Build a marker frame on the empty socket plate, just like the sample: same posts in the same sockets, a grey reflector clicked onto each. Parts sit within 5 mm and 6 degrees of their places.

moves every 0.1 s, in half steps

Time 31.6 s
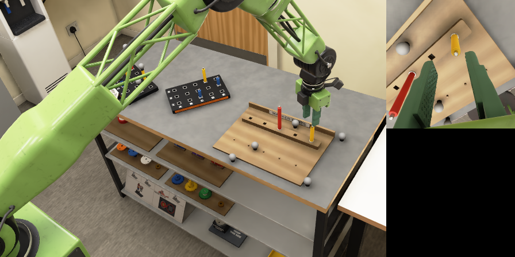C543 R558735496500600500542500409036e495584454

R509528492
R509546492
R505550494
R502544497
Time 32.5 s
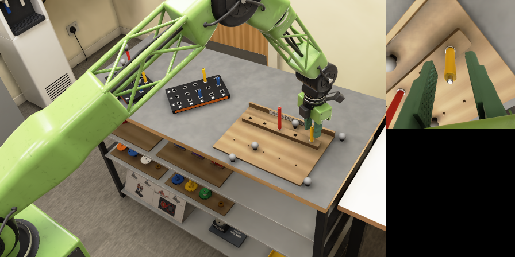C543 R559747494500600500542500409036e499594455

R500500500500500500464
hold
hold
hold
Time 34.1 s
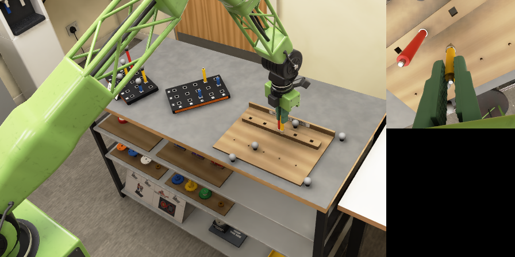C543 R533737502501600500557500418011e484577463

R403498547499480502500
R405496551502480501500
R408496553502480501500
R410498557499480502500
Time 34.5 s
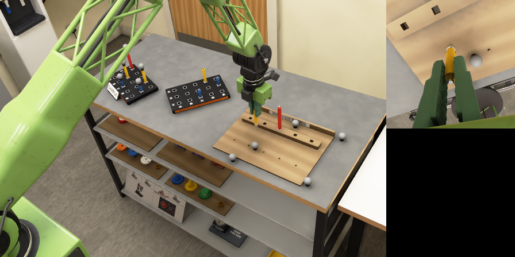C543 R513736513500600500569500427011e472572473

R410500560499482502500
R411500563500482500500
R415498564502480501500
R417500568502480501500
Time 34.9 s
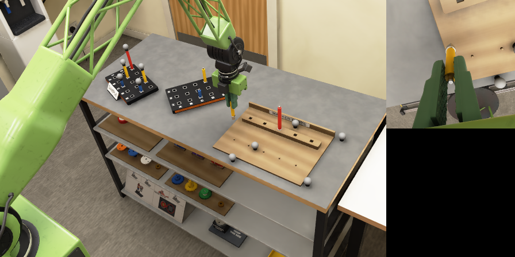C543 R494736526500600500578500438011e459571484

R417500571500480500500
R421500573500480500500
R422500574500480500500
R425502577500480500500
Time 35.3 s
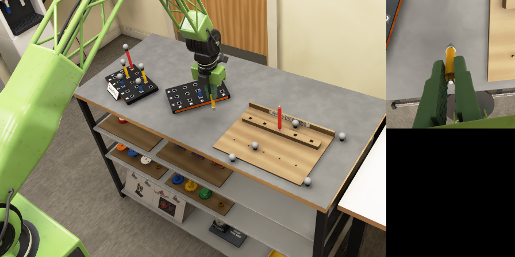C543 R478736542500600500587500450011e446572494

R427502581500482500500
R432504584502482501500
R434504585502480501500
R438506586500480500500
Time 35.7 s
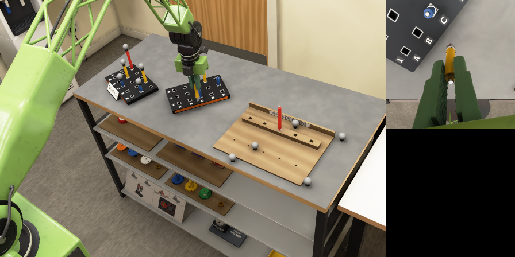C543 R463737560500600500593500463011e434577504

R444508588500480500500
R456512582502484501500
R469514569502486501500
R482520544502490501500
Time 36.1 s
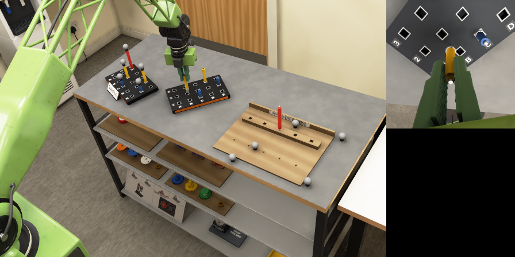C543 R453739577500600499597500475011e426585512

R492522521
R500516507
R502506501
hold
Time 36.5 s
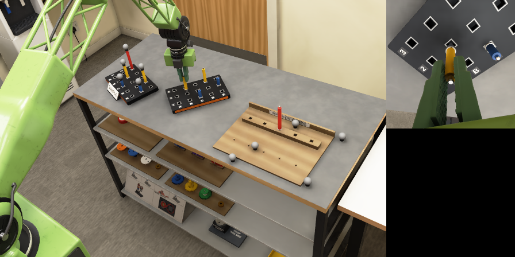C543 R452742580499600500597501477011e425588514

hold
R500506500500498497500
R500512500
R498514499501500498500
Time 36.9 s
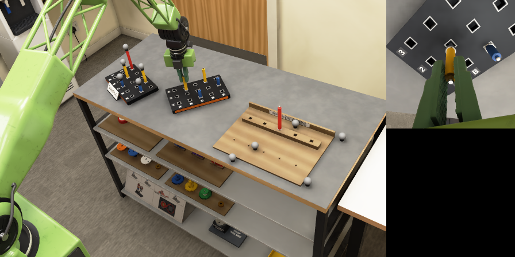C543 R452743580501600500597499478011e425589514

R501514498
R501518498
R500520500
R500522500
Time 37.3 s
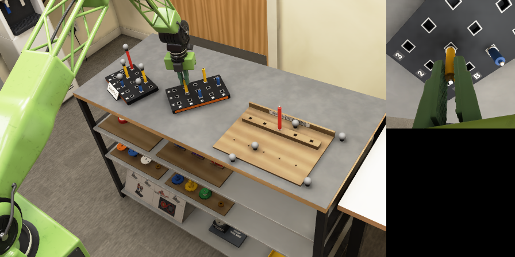C543 R452747580501600501597500477011e425591515

R500512500
R501506498
hold
hold
R500504500498500499525
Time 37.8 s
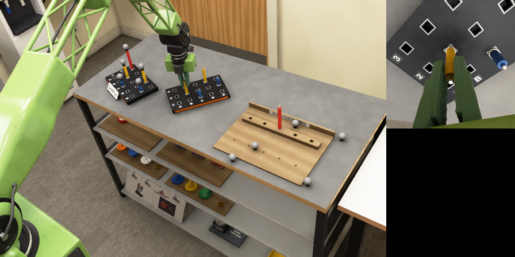C543 R452748580501600501597500477011e426592516

R500502500
R500502500500500500500
hold
hold
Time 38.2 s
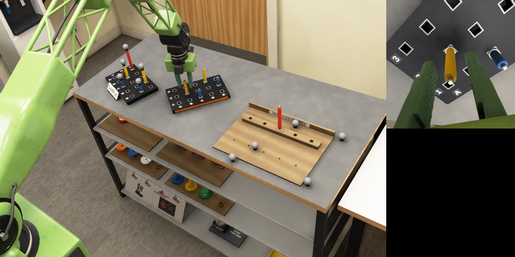C543 R452748580501600501597499477036e426592516

hold
hold
R500498500
R500490500
R500474500
